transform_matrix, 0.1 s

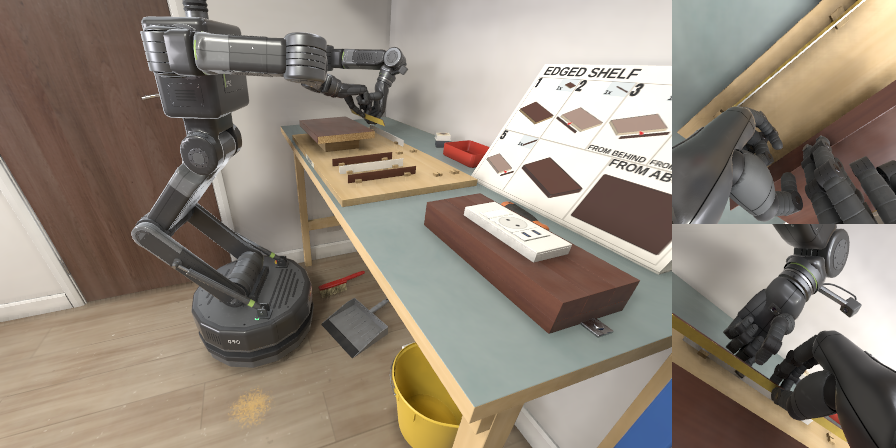R 495 138 963, 45 16 -88, 80 36 48, 0, tips 15 40 124, 24 52 125, 7 52 125, -10 43 56, -22 42 51. L 482 181 951, -85 -33 -41, -38 -14 91, 18, tips 17 -24 106, 17 -70 108, 7 -43 74, -10 -40 66, -22 -39 60. Base. Camera 477 -1009 1147, -8 87 -49, 100 7 -3
right matrix: -0.394 0.801 0.452 0.495 0.919 0.361 0.160 0.138 -0.035 0.478 -0.878 0.963; gripper: 0.000; thumb: 0.015 0.040 0.124; index: 0.024 0.052 0.125; middle: 0.007 0.052 0.125; ring: -0.010 0.043 0.056; little: -0.022 0.042 0.051
left matrix: 0.356 -0.379 -0.854 0.482 -0.935 -0.143 -0.326 0.181 0.001 0.914 -0.405 0.951; gripper: 0.018; thumb: 0.017 -0.024 0.106; index: 0.017 -0.070 0.108; middle: 0.007 -0.043 0.074; ring: -0.010 -0.040 0.066; little: -0.022 -0.039 0.060
base: 0.000 0.000 0.000

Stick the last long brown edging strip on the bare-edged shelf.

right matrix: -0.393 0.801 0.451 0.495 0.919 0.362 0.159 0.138 -0.036 0.477 -0.878 0.963; thumb: 0.015 0.049 0.121; index: 0.023 0.048 0.123; middle: 0.006 0.045 0.122; ring: -0.010 0.043 0.055; little: -0.022 0.042 0.050
left matrix: 0.361 -0.377 -0.853 0.477 -0.933 -0.144 -0.330 0.180 0.002 0.915 -0.404 0.947; index: 0.016 -0.070 0.108; middle: 0.007 -0.043 0.073; ring: -0.010 -0.040 0.065
